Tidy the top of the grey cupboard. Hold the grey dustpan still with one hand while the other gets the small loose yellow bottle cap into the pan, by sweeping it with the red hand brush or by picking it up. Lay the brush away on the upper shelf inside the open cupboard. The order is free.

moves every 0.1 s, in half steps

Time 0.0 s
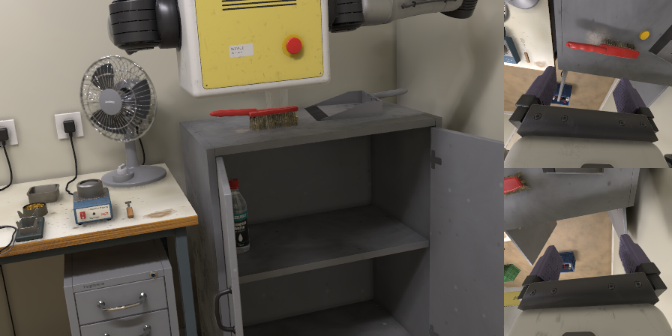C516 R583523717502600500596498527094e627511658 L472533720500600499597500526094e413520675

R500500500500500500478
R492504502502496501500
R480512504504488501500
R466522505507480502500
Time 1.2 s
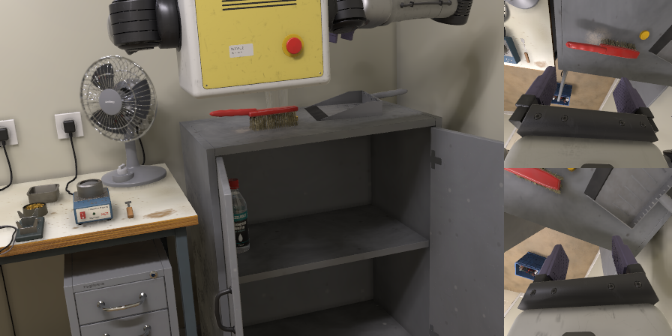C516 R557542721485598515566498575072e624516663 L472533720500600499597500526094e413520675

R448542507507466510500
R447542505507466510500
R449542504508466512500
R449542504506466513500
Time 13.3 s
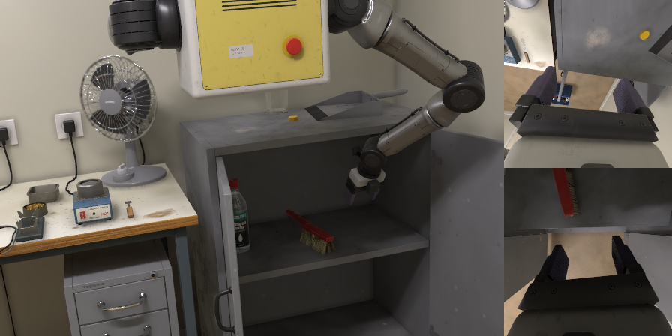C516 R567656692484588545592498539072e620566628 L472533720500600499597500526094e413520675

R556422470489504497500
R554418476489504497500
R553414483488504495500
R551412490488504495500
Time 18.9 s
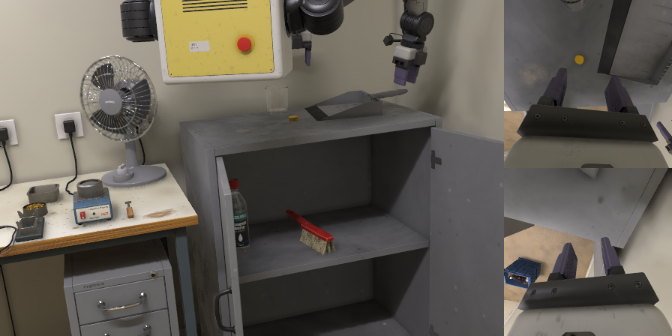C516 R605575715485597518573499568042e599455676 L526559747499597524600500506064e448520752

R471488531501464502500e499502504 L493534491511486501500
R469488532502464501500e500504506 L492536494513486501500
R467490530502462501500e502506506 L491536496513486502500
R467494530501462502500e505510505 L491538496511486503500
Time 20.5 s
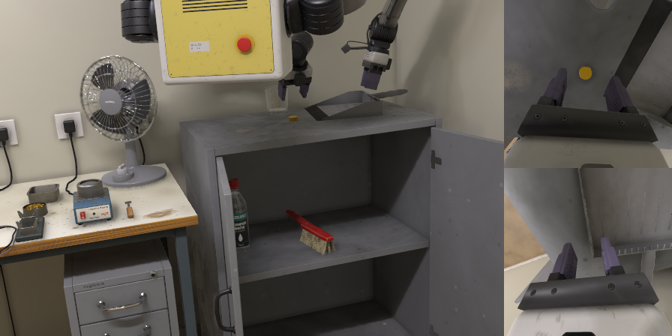C516 R584581737473596499493499600042e608476684 L522583744487590542595500530064e451532749

hold
hold
hold
R493516496500502500500 L499516502
R486534494 L500534506498500501500
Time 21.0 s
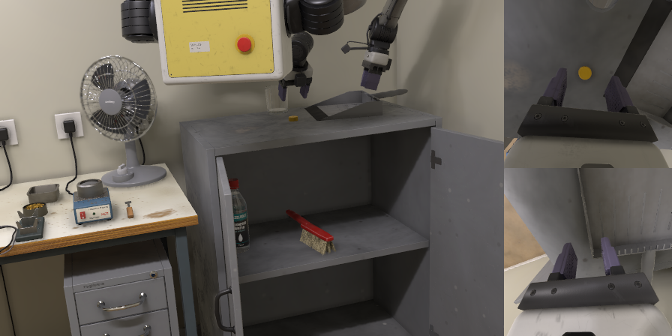C516 R583582737473596500494499600042e608477685 L522585744487590542595500530064e451533749

R482546495 L496544507
R483550499501500502500 L496546507
R485552498 L498546509
R489548497 L500544508e500516494
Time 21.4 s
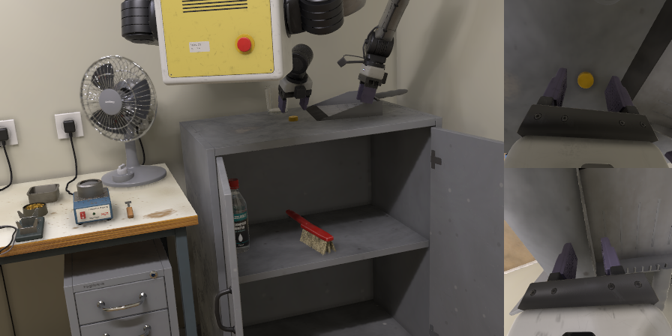C516 R579593736472596500494499600042e607483690 L522595746486590541595501530064e451538748

R491538498 L499536504
R494526500 L499526502
R496512499 L500514500
R498502501
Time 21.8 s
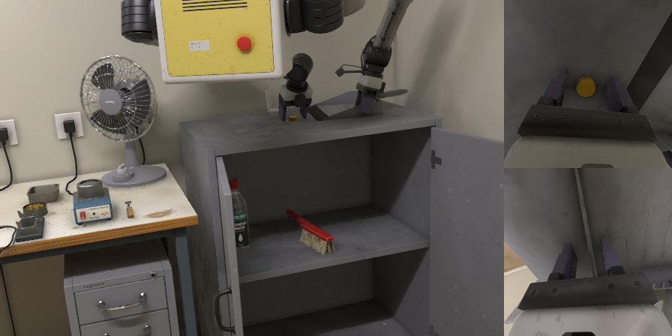C516 R578599736472596500494499600042e606486694 L521601746487590541595501530064e451541747

hold
R500500500500500500460 L500500500500500500460
R499500498500500500460 L500500500500500500460
R500500500500500500460 L500500500500500500460
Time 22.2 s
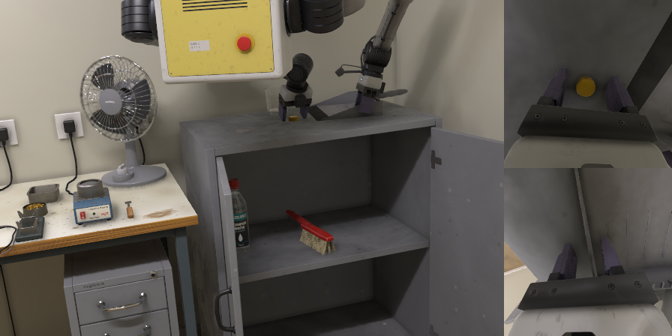C516 R578599736472596500494498600038e606486694 L521601746487590541595500530064e451541747

R500500500500500500463
R500500500 L500500500500500500460
L500500500500500500460
L500500500500500500460
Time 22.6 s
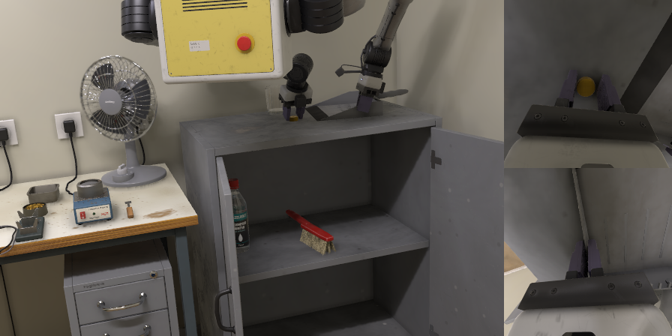C516 R578599736472596500494498600003e606486694 L522601746487590541595500530031e451541747

hold
hold
hold
L501478504500502500500
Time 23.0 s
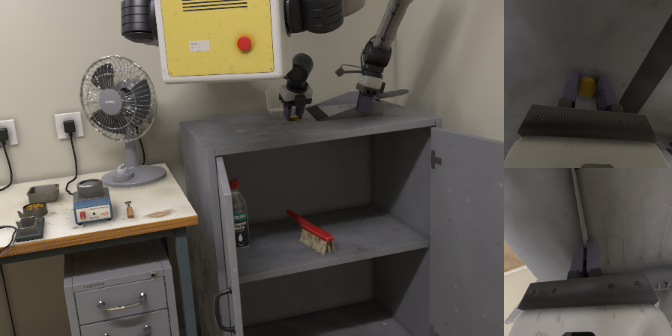C516 R578599736472596500494498600003e606486694 L522600746487590541595501530031e451541747

L507456510502506499500
L522442525502516499500
L534442538500526500500
L544452544500530500500e514456506
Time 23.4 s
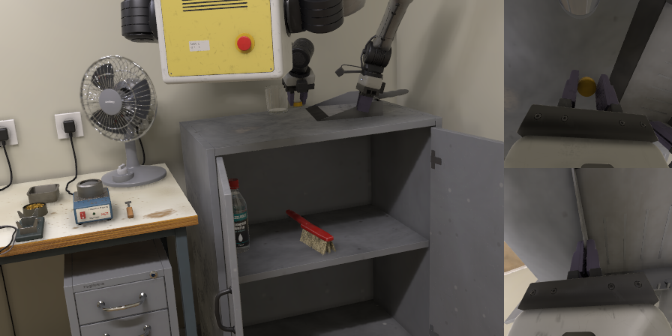C516 R578599736472596500494498600003e606486694 L527588753493590543599500516031e451534749

L547466543500532500500
L548478538500534500500
L550484536499536498500
L551488533501536498500
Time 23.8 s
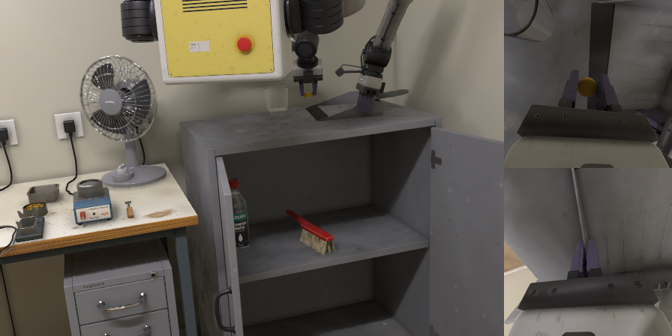C516 R578599736472596500494498600003e606486694 L538583761504590543599500490031e456528748

L552494531502534499500
L555500524500534500500
L555504520500534500500
L556512515500534500500e534502482
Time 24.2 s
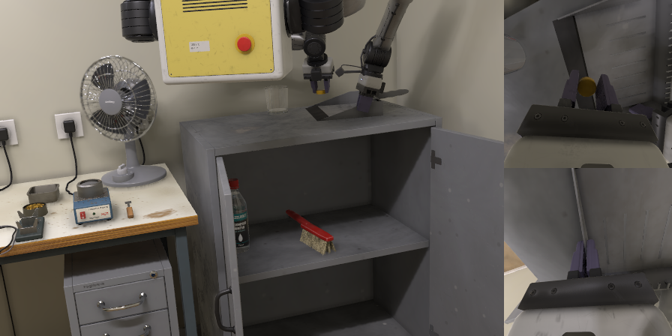C516 R578599736472596500494499600003e606486694 L550584767515590540593501464031e462528746

L555522511499534498500e536508479
L552540508501532498500
L546558501502528499500
L530560498500518500500
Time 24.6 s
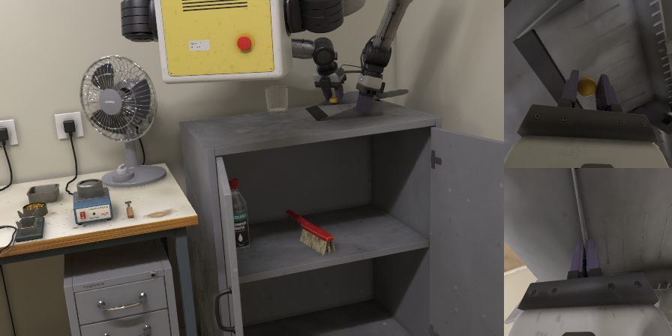C516 R578599736472596500494498600003e606486694 L561593768524590536583500444031e471532740

L516550498500508500500
L504534499
L502518499
L500508500
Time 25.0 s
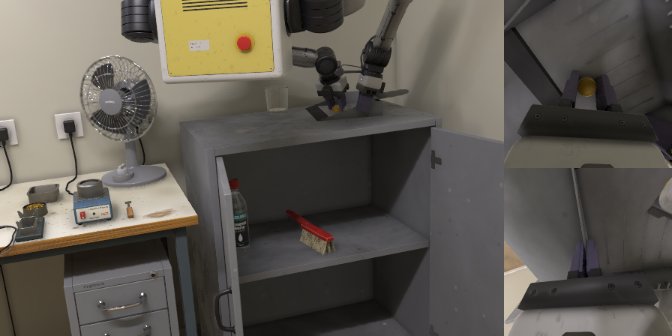C516 R578599736472596500494499600003e606486694 L562599768525590536582501443031e474537736

hold
hold
hold
L500500500500502500523
hold
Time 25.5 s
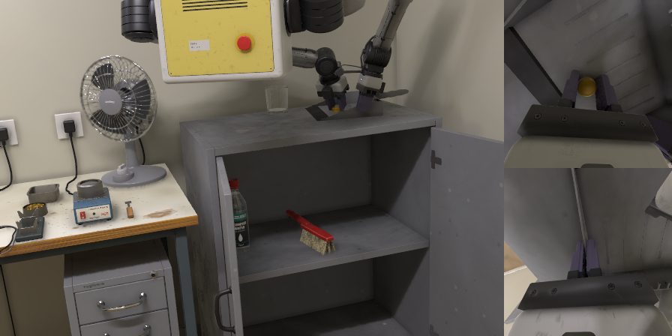C516 R578599736472596500494498600003e606486694 L562599768525590536582501442031e473537736

hold
hold
hold
hold
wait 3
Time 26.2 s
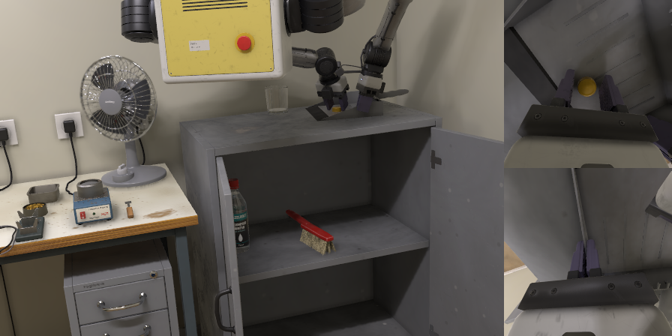C516 R578599736472596500494498600003e606486694 L562599768525590536582501442048e473537736

hold
hold
hold
R500500500500500500540 L500490500
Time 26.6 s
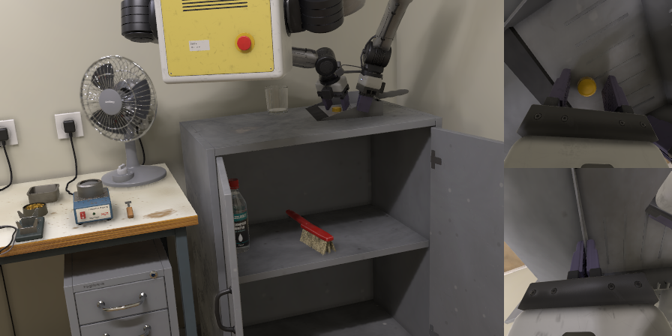C516 R578599736472596500494498600003e606486694 L562599768525590536582501442054e473537736

R500500500500500500540 L498474499
R500500500500500500540 L495456497499500498500
R500500500500500500540 L490440493e478460525
R500500500500500500534 L479434485e471454531
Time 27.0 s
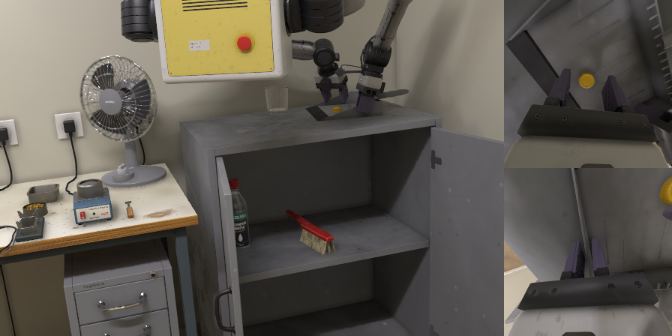C516 R578599736472596500494498600021e606486694 L561590767526590536581500442054e470532740

L469436478
L460442470
L452452464
R500486500 L445462461498500501540
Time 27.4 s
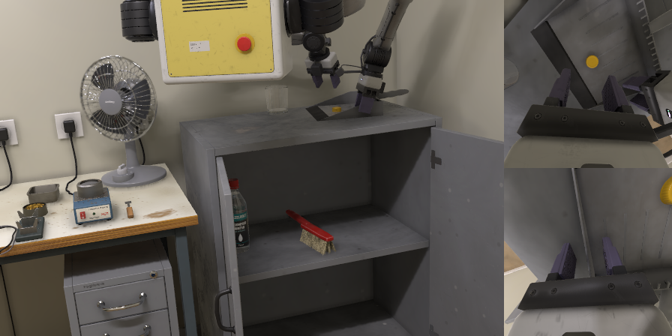C516 R578599736472596500494498600046e606486694 L552578761526590536581500442054e460524747

R498462501 L442472458
R496436495e511462466 L445480460e454480519
R496418487e518454447 L450488462
R492414473498500501540e515448442 L460494468
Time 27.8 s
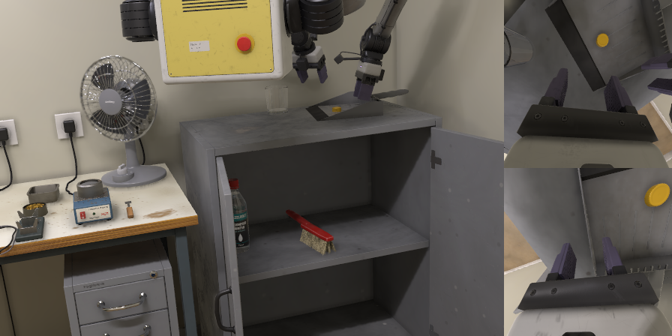C516 R577586735472596500494498600046e608478686 L540572752526590535581499442066e449520752

R485420461498500501540e517454437 L471498477
R484438457500500500540e515462442 L484500486
R485462461500500500540e506472461
R488482472498500501540e500482479
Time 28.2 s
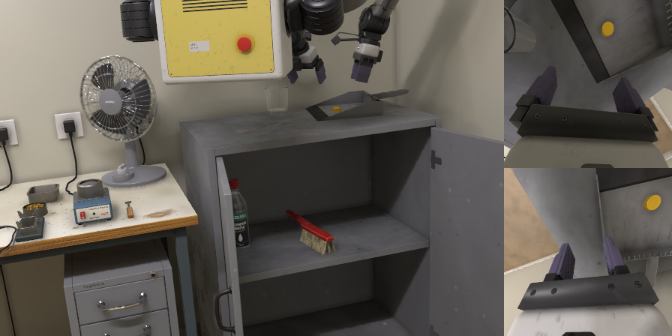C516 R574572726472596500494498600054e610469675 L536572749526590535581499442094e446520753

R494494487498500501540e500494494
hold
L500500500
hold
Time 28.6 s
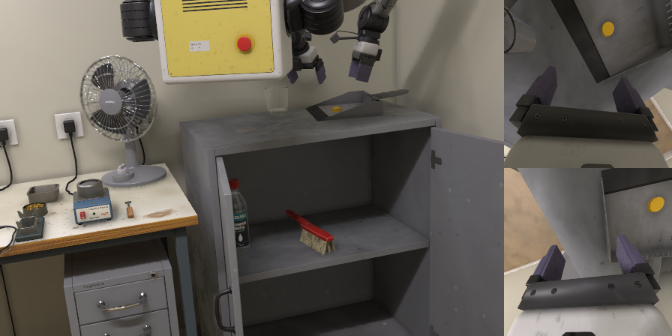C516 R573571725472596499494499600090e610468674 L536572749526590535581499442094e446520753

hold
hold
hold
hold
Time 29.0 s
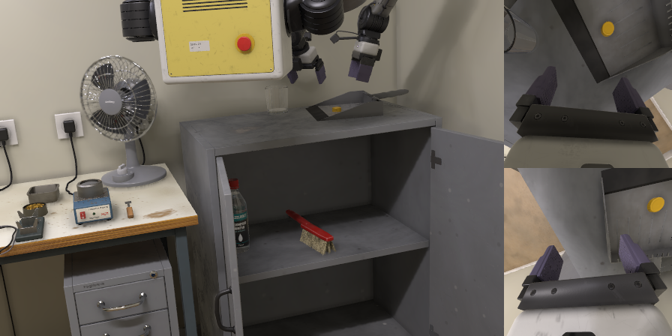C516 R573571725472596499494499600094e610468674 L536572749526590535581499442094e446520753

hold
hold
hold
hold
